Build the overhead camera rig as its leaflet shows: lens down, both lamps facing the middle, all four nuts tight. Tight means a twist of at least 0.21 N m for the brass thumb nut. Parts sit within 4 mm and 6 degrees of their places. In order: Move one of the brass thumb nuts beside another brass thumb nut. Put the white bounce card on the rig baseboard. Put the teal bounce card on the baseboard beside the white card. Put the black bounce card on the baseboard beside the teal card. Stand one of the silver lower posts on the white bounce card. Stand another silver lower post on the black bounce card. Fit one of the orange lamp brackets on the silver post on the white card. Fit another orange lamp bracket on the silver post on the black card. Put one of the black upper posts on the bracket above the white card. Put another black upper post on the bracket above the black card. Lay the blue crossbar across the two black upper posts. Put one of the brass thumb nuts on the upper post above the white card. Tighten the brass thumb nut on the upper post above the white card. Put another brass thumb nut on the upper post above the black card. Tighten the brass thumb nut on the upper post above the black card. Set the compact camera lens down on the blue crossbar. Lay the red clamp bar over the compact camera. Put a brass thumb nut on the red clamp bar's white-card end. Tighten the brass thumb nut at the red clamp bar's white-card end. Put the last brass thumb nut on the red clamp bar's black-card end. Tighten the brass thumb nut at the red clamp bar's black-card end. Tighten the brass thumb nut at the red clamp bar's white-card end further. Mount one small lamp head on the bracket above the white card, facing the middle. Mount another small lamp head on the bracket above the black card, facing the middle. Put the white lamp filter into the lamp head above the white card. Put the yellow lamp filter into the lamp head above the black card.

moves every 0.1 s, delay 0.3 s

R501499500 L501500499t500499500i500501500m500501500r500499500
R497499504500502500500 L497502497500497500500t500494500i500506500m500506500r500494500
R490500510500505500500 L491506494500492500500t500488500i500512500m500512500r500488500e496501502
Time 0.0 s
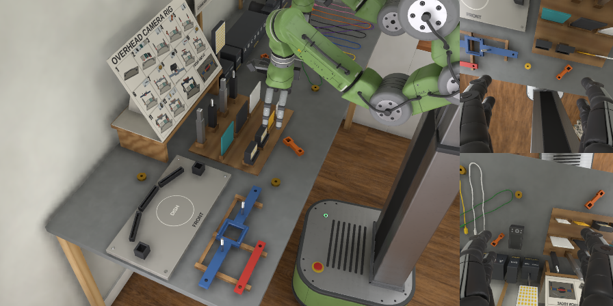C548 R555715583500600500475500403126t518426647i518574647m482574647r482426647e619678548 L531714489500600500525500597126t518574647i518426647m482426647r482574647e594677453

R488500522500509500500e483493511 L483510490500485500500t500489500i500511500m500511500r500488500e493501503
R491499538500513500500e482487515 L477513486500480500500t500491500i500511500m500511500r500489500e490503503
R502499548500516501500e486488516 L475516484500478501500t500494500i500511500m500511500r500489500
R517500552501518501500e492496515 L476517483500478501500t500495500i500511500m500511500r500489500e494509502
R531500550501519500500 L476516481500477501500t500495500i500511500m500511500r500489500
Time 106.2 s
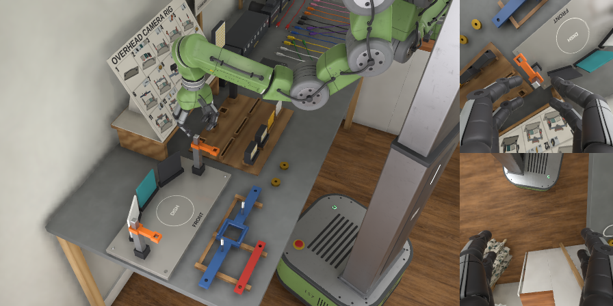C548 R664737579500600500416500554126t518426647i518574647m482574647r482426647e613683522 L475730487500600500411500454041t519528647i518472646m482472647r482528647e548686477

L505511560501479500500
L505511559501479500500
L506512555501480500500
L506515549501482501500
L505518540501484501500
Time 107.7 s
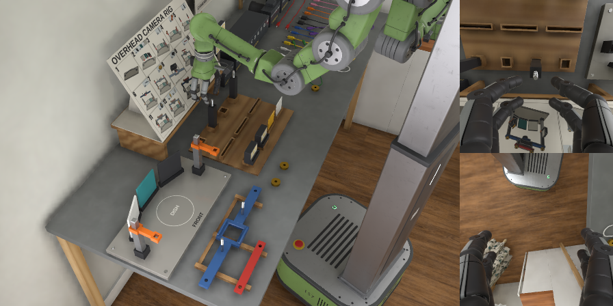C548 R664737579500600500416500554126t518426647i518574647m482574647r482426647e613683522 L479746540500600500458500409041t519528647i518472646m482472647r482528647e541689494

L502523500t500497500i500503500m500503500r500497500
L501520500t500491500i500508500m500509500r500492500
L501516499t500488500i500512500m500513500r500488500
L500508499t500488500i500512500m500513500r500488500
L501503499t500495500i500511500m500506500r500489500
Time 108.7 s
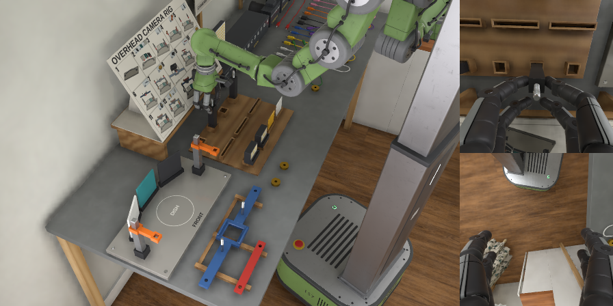C548 R664737579500600500416500554126t518426647i518574647m482574647r482426647e613683522 L479759540500600500458500409020t519518647i518482647m482487647r482512647e541690494

Li500537479r500475485
hold
hold
L501490500
L501481500
L500475499
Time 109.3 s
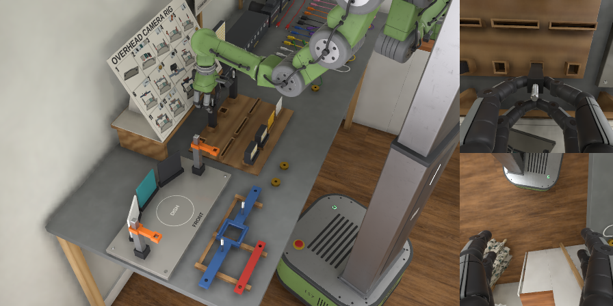C548 R664737579500600500416500554126t518426647i518574647m482574647r482426647e613683522 L479759540500600500458500409016t519514646i518483647m482496643r482506643e541690494

L498472495
L492470481
L485469466
L478471453
L475473445
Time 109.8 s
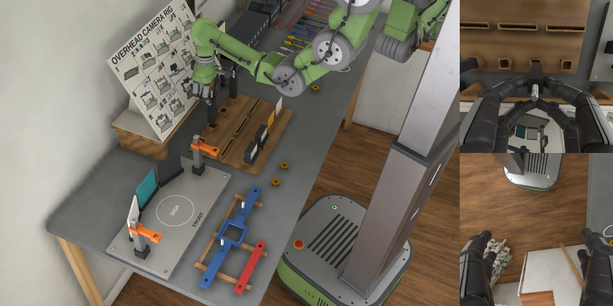C548 R664737579500600500416500554126t518426647i518574647m482574647r482426647e613683522 L478747537499600500458500409016t519514646i518483647m482496643r482506643e541690493

L474475442
L473475442
L475477441
L477479441
L479481440
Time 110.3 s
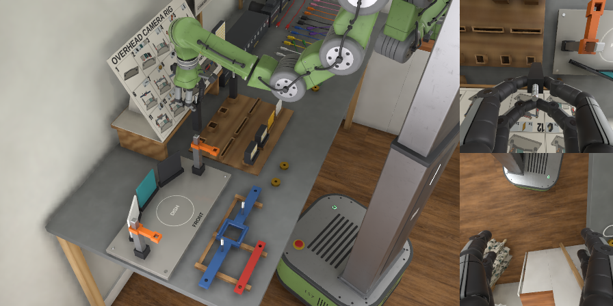C548 R664737579500600500416500554126t518426647i518574647m482574647r482426647e613683522 L467734513500600501458501409016t519514646i518483647m482496643r482506643e538688487

L479483440
L479483440
L479483440
L480483439
L481484437
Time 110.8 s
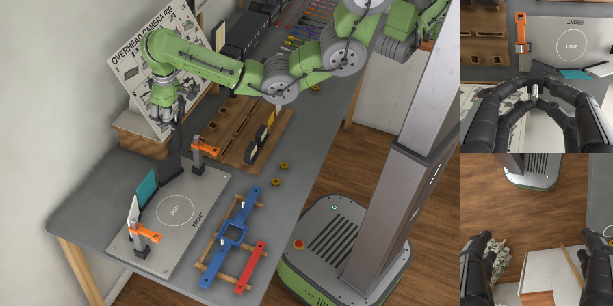C548 R664737579500600500416500554126t518426647i518574647m482574647r482426647e613683522 L455725482500600501458501409016t519514646i518483647m482496643r482506643e530682478

L482484437
L483484437
L484486437
L484487437
L484490439
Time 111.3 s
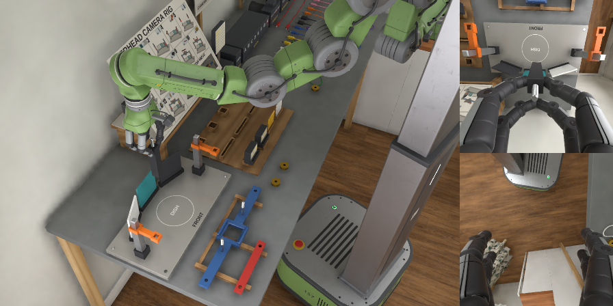C548 R664737579500600500416500554126t518426647i518574647m482574647r482426647e613683522 L443716446500600501458501409016t519514646i518483647m482496643r482506643e516671462

L486492445
L490496460
L494499477
L498501491
hold
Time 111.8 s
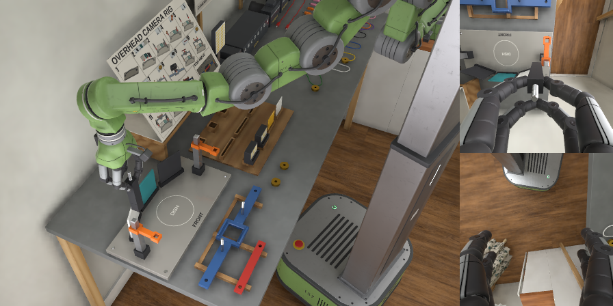C548 R664737579500600500416500554126t518426647i518574647m482574647r482426647e614683522 L436712418501600501458501409016t519514646i518483647m482496643r482506643e507660449

hold
hold
hold
hold
hold
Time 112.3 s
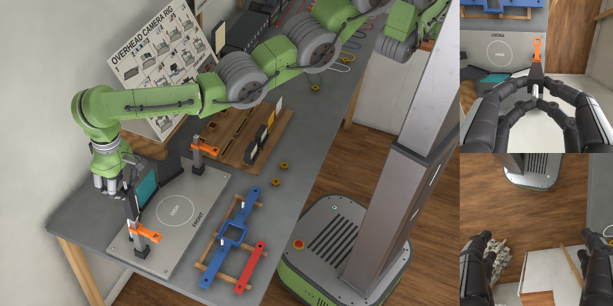C548 R664737579500600500416500554126t518426647i518574647m482574647r482426647e614683522 L435713414500600500458500409016t519514646i518483647m482496643r482506643e504657445

L502498501
hold
hold
hold
hold
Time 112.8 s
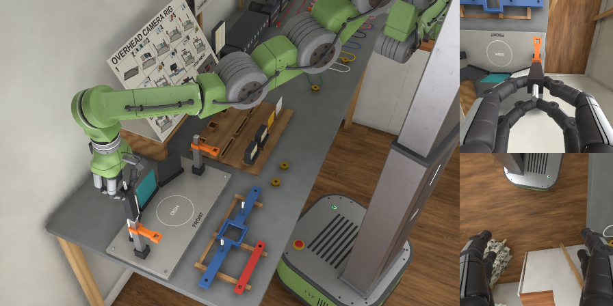C548 R664737579500600500416500554126t518426647i518574647m482574647r482426647e614683522 L435713414500600500458500409016t519514646i518483647m482496643r482506643e505658446

L502500500
L502502500
L502504500
L503505500
L503505500501500500500
L502505500
L501504500
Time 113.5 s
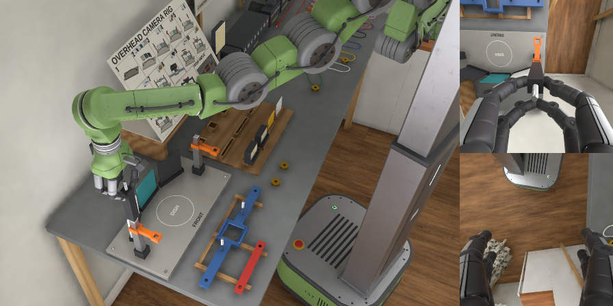C548 R664737579500600500416500554126t518426647i518574647m482574647r482426647e614683522 L435714414500600500458500409016t519514646i518483647m482496643r482506643e505658446

L502504500
L502505500
L501505500
L501504501
L501504501
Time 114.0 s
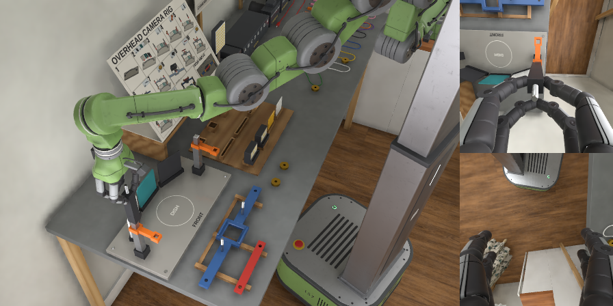C548 R664737579500600500416500554126t518426647i518574647m482574647r482426647e614683522 L435717414500600501458501409016t519514646i518483647m482496643r482506643e505659445

L502505500
L502505500
L502505500
L502505501
L501504500
